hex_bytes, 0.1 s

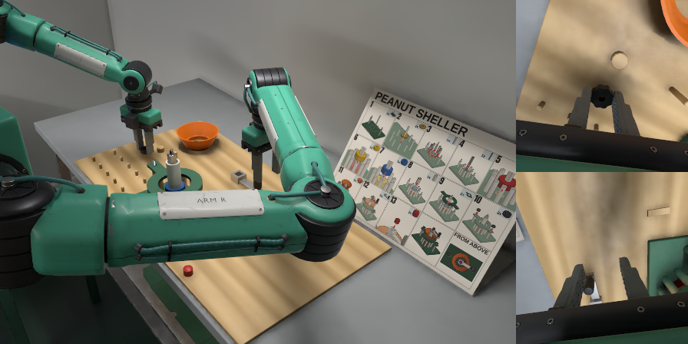R 27 592 915, 0 100 0, -76 0 -65, 45. L -312 683 1180, 0 100 0, 84 0 -54, 27. Camera 723, 1 54 84, 100 -1 0

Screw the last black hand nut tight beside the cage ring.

8008008008008008009657F4803794800800800CC8
